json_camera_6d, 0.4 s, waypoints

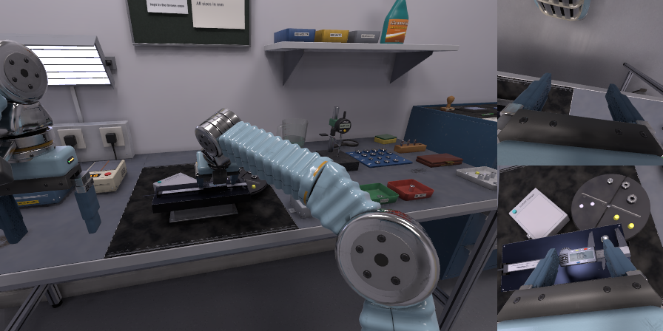R -86 39 649, -15 45 88, 97 -9 21, 76. L -299 95 371, 0 92 40, -97 9 -21, 94. Camera 1194, 0 -92 -40
{"right": {"position": [-0.086, 0.039, 0.649], "rotation": [-0.168, -0.888, 0.429, 0.975, -0.086, 0.205], "gripper": 0.076}, "left": {"position": [-0.299, 0.095, 0.371], "rotation": [0.224, 0.386, -0.895, -0.975, 0.088, -0.205], "gripper": 0.094}}

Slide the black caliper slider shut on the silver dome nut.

{"right": {"position": [-0.076, 0.038, 0.651], "rotation": [-0.169, -0.887, 0.429, 0.975, -0.087, 0.204], "gripper": 0.076}, "left": {"position": [-0.299, 0.095, 0.371], "rotation": [0.224, 0.387, -0.895, -0.975, 0.088, -0.206], "gripper": 0.094}}
